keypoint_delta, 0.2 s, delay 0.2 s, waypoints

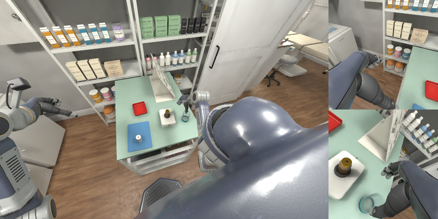R 138 606 497, -1 100 -1, -28 0 96, 77, tips 15 0 124, 24 93 126, 7 93 126, -10 41 66, -21 38 59. L -403 350 282, 29 81 51, 84 4 -54, 96, tips 15 12 123, 21 -106 124, 4 -106 125, -13 -107 122, -28 -104 102. Base. Head -36 52. Camera 760, 0 79 62, 100 0 0

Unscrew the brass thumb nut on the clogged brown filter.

R432502503436500498567501500t500499500i500500500m500500500r500500500l501500500 L501500500499500500499500500 B500500500 E500495
